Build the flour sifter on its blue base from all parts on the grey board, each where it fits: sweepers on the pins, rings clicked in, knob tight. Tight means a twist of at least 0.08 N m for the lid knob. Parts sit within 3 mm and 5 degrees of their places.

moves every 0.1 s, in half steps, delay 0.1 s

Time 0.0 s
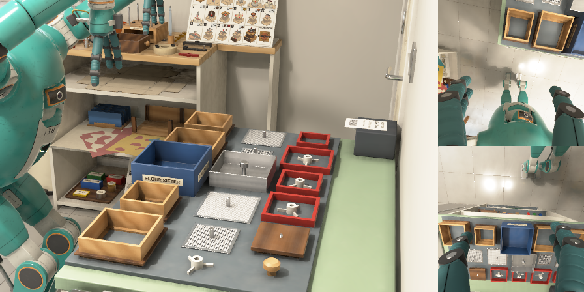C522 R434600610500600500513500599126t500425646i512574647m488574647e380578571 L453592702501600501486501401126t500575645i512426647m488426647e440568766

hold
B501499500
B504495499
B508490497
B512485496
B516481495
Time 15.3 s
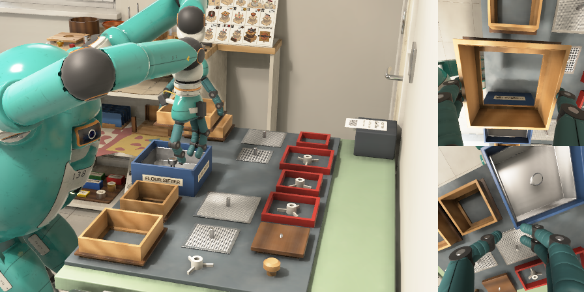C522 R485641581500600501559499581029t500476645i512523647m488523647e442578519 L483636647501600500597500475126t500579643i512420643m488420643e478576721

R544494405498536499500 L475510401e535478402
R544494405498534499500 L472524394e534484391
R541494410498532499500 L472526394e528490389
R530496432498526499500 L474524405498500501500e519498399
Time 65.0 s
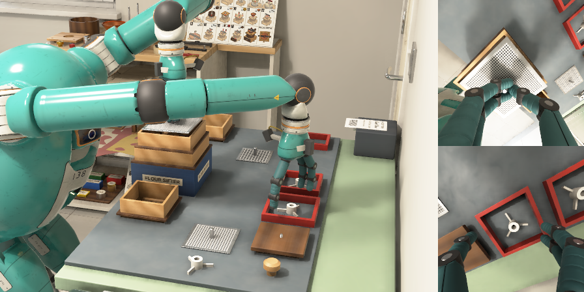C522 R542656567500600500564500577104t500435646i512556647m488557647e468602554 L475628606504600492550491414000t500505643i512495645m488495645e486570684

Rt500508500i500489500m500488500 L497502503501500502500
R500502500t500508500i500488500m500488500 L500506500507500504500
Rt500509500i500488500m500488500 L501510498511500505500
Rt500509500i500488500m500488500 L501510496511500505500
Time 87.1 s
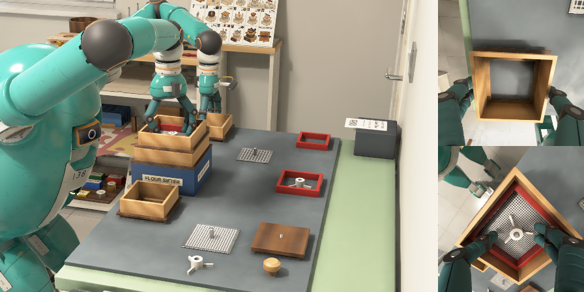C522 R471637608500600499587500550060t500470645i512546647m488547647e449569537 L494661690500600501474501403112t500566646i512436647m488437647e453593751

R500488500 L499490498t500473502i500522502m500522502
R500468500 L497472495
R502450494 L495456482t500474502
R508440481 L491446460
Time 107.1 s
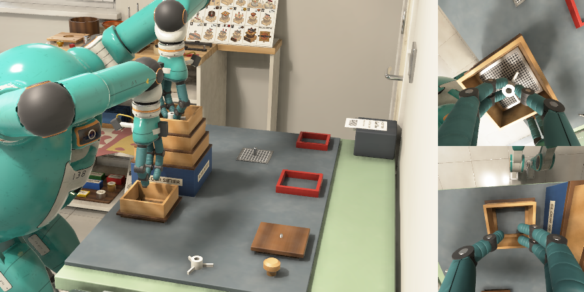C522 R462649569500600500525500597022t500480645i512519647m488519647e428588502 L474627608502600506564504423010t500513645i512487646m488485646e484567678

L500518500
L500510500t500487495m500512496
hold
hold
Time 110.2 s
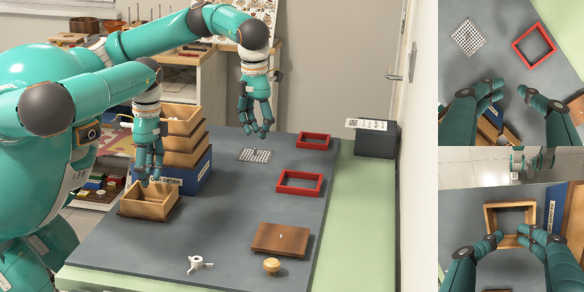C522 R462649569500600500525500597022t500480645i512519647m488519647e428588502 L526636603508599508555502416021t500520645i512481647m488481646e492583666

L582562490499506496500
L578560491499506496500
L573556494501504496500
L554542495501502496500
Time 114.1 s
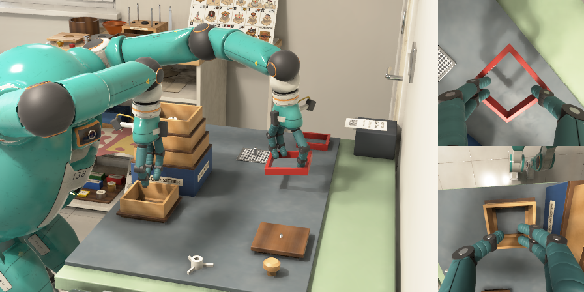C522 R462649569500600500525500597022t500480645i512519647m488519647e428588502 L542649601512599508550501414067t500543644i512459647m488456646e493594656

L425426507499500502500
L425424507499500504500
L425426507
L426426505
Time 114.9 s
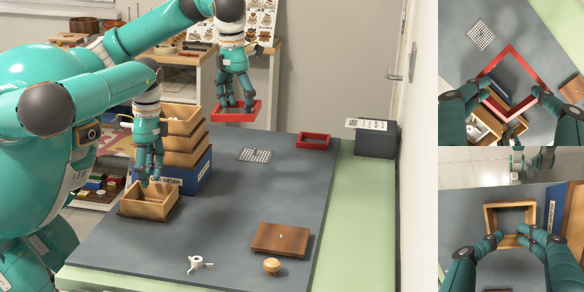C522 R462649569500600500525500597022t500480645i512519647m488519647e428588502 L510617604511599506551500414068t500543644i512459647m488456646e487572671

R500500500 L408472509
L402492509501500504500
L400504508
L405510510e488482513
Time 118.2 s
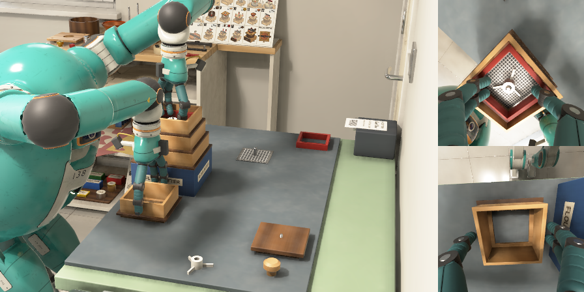C522 R463660569500600500525500597118t500432645i512567647m488566646e430593501 L474628608498600504549504413068t500543644i512459647m488456646e486570679

hold
L500504500
L500510500
L500512500
L500514500
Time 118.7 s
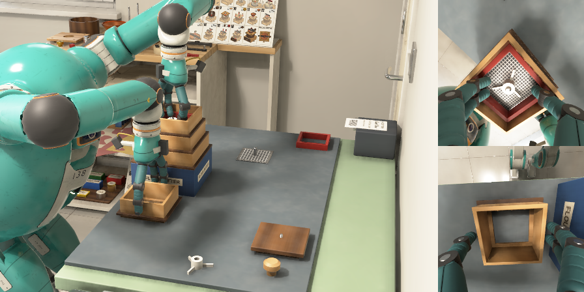C522 R463660569501600500525500597118t500432645i512567647m488566646e430593501 L474629608498600503549504413068t500543644i512459647m488456646e487570679

R500500500 L500516500
L500520500
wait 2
L500514500
L500506500e497496503
L499502502
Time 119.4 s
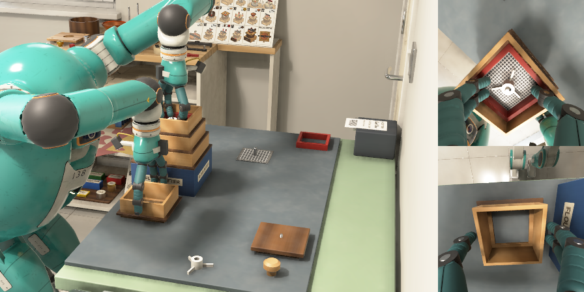C522 R462660569500600500525500597118t500432645i512567647m488566646e430593501 L474629608499600504549504413068t500542644i512458646m488456646e487570679

L499498502
L499496502
hold
L500496500
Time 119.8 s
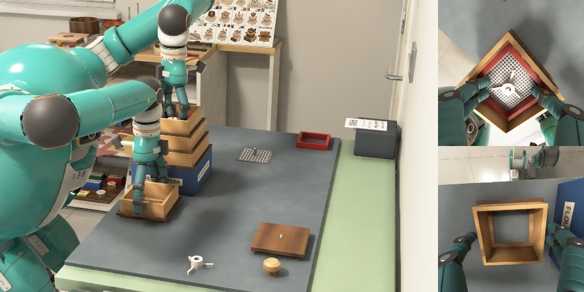C522 R463660569500600500525500597118t500432645i512567647m488566646e430593501 L474629608498600504549504413068t500542644i512458646m488456646e486569679

hold
hold
hold
Lt500488501i500514500m500515500
Lt500487501
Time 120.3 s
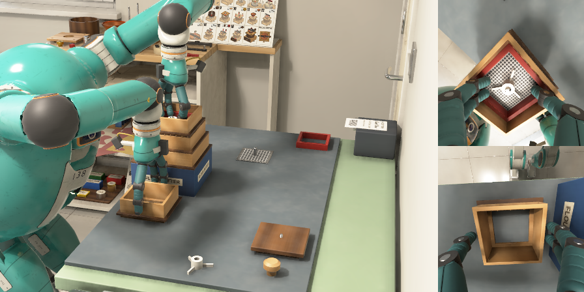C522 R463660569501600500525500597118t500432645i512567647m488566646e430593501 L474628608498600503549504413068t500542644i512459646m488456646e486569680

Lm500513500
Lm500506500
hold
hold
Lm500501500
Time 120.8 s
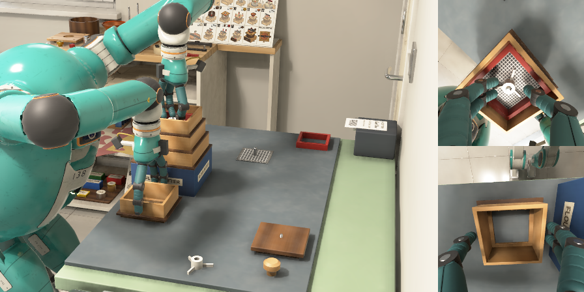C522 R463660569501600500525500597118t500432645i512567647m488566646e430593501 L474628608498600503549504413041t500529645i512472646m488471646e486569680

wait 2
Rt500509500i500492500m500491500
Rt500512500i500488500m500488500
Rt500511500i500489500m500488500
Rt500507500i500496500m500495500
Rt500499501
Rt500509502i500490501m500489501
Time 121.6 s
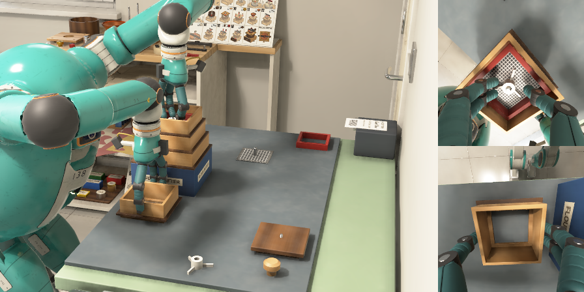C522 R463660569501600500525500597099t500441645i512557647m488557646e430593501 L474628608498600503549504413041t500529645i512472646m488471646e486569680

Rt500520502i500483501m500481501
Rt500524501i500482501m500481501
R500490500t500527500i500479500m500478500 L500490500
R500470500t500528499 L500472500
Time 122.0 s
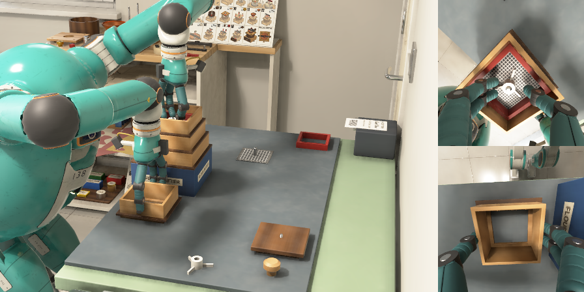C522 R463660569500600500525500597096t500441646i512555647m488555647e430593501 L474628608498600503549504413041t500529645i512472646m488471646e486569680

R501444502 L505452504
R502424507t500527499m500477499 L514440510
R504408509e492456512 L535450525
R504396509 L562476545
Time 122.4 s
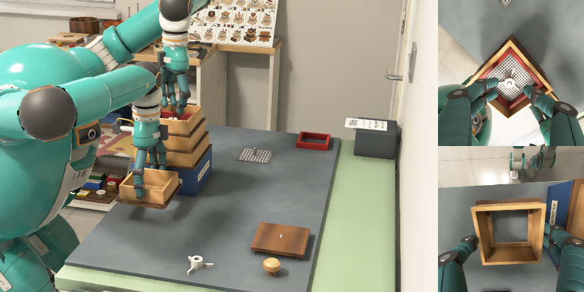C522 R463649569501600500525500597096t500442646i512555647m488555647e429589502 L476619609498600503549504413041t500529645i512472646m488471646e484566681

R503392511 L579504558498498499500
R506392516 L582520561
R506394521e510456530 L577536556e508528552
R509394528e514452537 L570552552501500498500
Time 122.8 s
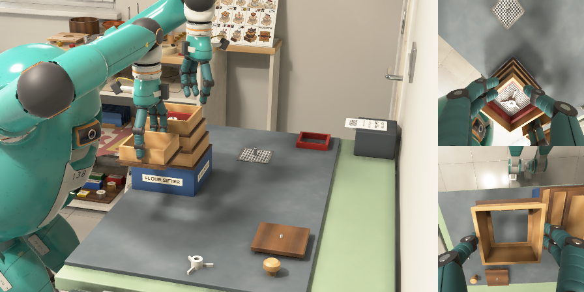C522 R463626572501600500524500597096t500442646i512555647m488555646e428580506 L490618620498600502550503413041t500529645i512472646m488471646e486571692

R514414546e529456550 L565564548
R521444573e548462566 L563568548499500498500
R525476593e557470577 L563570548
R526496603e558478581 L561568547499498498500
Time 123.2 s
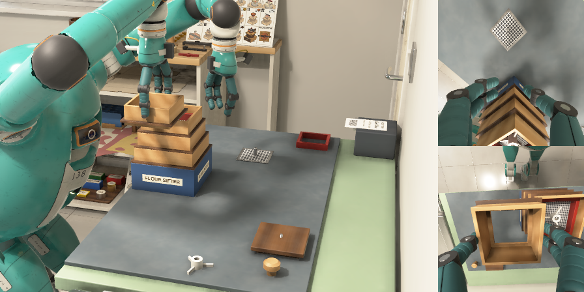C522 R466608582500600500524500597096t500442646i512555647m488555646e434570517 L505631630499600502549503413041t500529645i512472646m488471646e488578701

R525508601e553484582 L559570546
R523510592e546490578 L562568545
R520508568e533494559 L559566542
R511506541e517498534 L553560540499500498500
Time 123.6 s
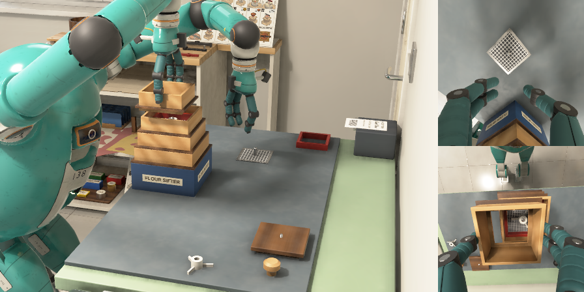C522 R471609603500600499524501597096t500442646i512555647m488555646e446567534 L518645640499600501550502413041t500529645i512472646m488471646e489586708

R504502516502500501500e506498514 L539544530
L522526517
R500500500 L510510507
hold
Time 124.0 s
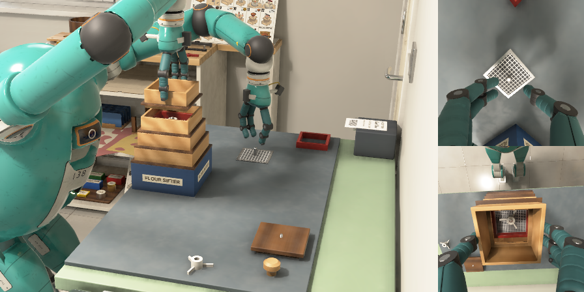C522 R473609609500600500525500597096t500442646i512555647m488555646e448566539 L526655647500600501550501413041t500529645i512472646m488471646e490591711

hold
L500500500
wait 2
R499504502495500496500 Lt500496500i500504500m500505500
R497510503491500495500 L500504500
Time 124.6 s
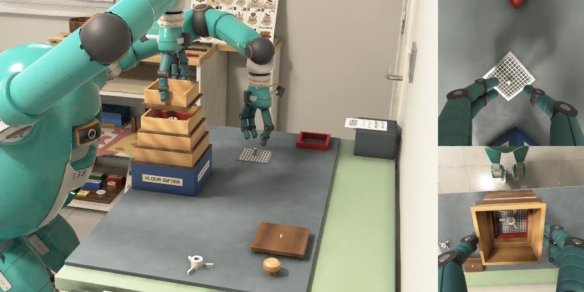C522 R473610609500600500524500597096t500442646i512555647m488555646e448566539 L527656647500600501550501413041t500529645i512472646m488471646e490591711

R496512505489500495500 L500520500t500496500i500504500
R499512504491500495500 L498536499t500496500i500504500m500504500
R500512500495500496500 L498542499500498500500t500496500i500504500m500504500
R500512500 L498538499t500501500i500499500m500500501
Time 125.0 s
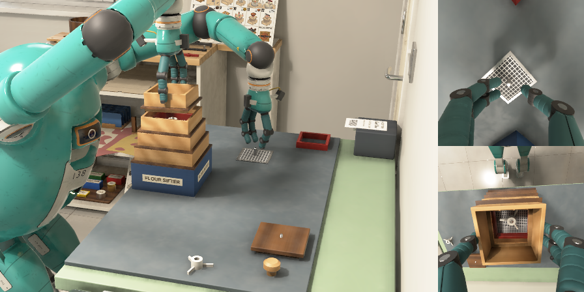C522 R472612609503600493525506597096t500442646i512555647m488555646e449565542 L527660647500600501550501414031t500524645i512477646m488476646e490593711

R498506501 L498522499t500495499i500504499m500504499
R496502505 L500508500t500498500i500502500m500503500
R496500507 Lt500494498i500505499m500506498
R498502506501500502500 Lt500500501i500500501m500501501
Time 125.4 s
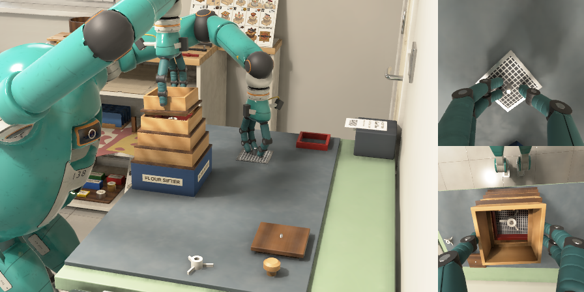C522 R472614609504600492525506597096t500442646i512555647m488555646e449565542 L527665647500600501551501414024t500521645i512480646m488479646e491595711

R500504500505500504500 Lt500495499i500504499m500504499
R501506496509500505500 Lt500502502i500499501m500498501
R502506494509500505500 Lt500502501
R504506495507500504500
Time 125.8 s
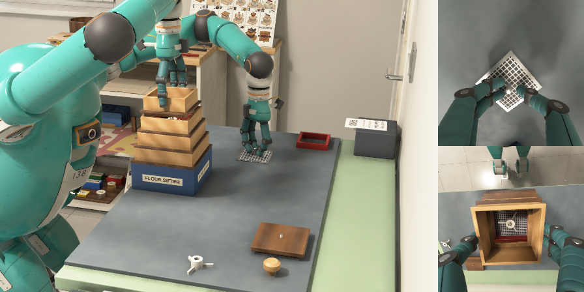C522 R472615610502600496525504597096t500442646i512555647m488555646e450567541 L527665647500600501551501414018t500518645i512482646m488482646e491595711

R503504497 Lm500499500
R502504499 Lt500501500
R500504500
R500506500
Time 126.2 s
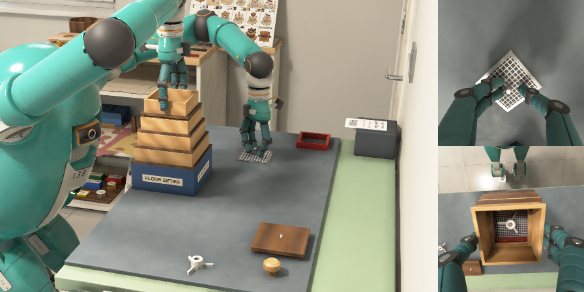C522 R472616609500600499525501597096t500442646i512555647m488555646e450569539 L527665647500600501551501414023t500521646i512481647m488480647e491595711

hold
hold
hold
Lt500486498i500511499m500510499
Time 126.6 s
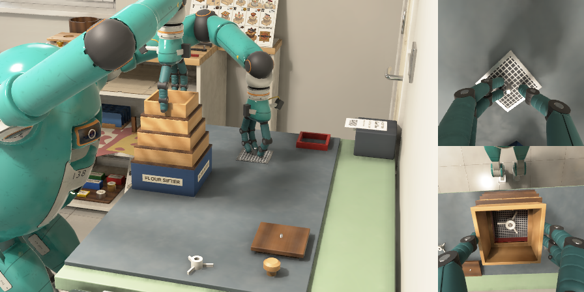C522 R472617609500600499525501597096t500442646i512555647m488555646e450569538 L527665647500600501551501414023t500521645i512481647m488480646e491595711

hold
Lt500486498i500511498m500510499
Li500508498m500509498
Lt500496499
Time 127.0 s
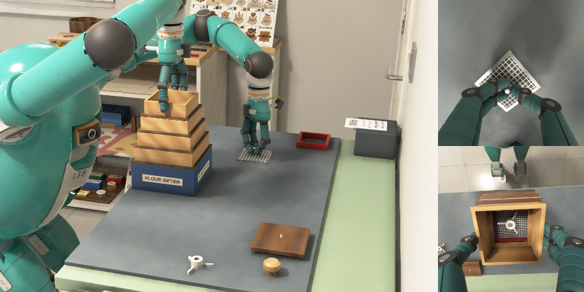C522 R472617609500600499525501597096t500442646i512555647m488555646e450569538 L527665647500600501551501414000t500507644i512492645m488490646e491595711

Lt500496498i500506498m500508498
Lt500495498i500506498m500509498
Lt500494498i500507498m500509498
Lt500496498i500502499m500503499
